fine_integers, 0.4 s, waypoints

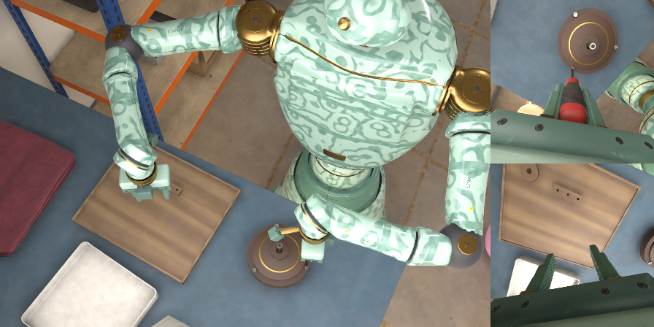R 433 -369 189, 0 0 -100, -45 89 0, 58. L 413 34 192, 0 0 -100, -96 -29 0, 29. Base. Camera 855 114 1545, -39 -20 -90, -40 92 -4
43300,-36858,18892,-7334,30529,42,5760,41287,3384,19214,-25270,18651,4,2878,0,0,0

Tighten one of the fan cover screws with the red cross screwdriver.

43289,-36937,18964,-7352,30523,29,5760,41174,3280,19610,-30497,7446,-7,1869,17,7,1
